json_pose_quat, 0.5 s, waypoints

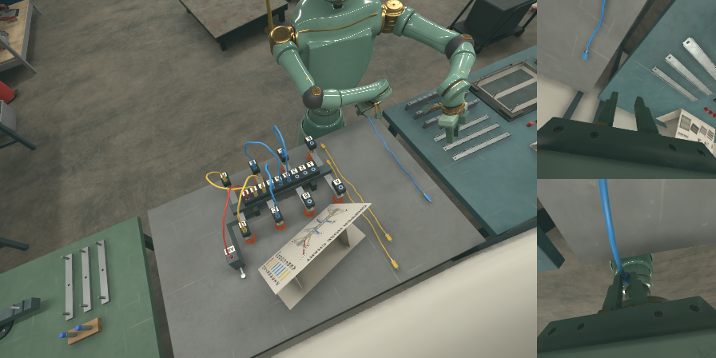R 286 89 66, -33 -10 -94, 28 -96 0, 15. L 625 298 212, 35 25 -90, -58 82 0, 30. Base. Camera 1128 -402 1087, -50 -2 -87, 18 98 -13
{"right": {"position": [0.286, 0.089, 0.066], "rotation": [0.026, 0.974, 0.141, -0.174], "gripper": 0.015}, "left": {"position": [0.625, 0.298, 0.212], "rotation": [0.213, -0.296, 0.929, 0.069], "gripper": 0.030}, "base": [0.000, 0.000, 0.000]}

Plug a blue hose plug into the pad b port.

{"right": {"position": [0.282, 0.098, 0.066], "rotation": [0.030, 0.970, 0.167, -0.174], "gripper": 0.000}, "base": [-0.001, 0.008, -0.057]}
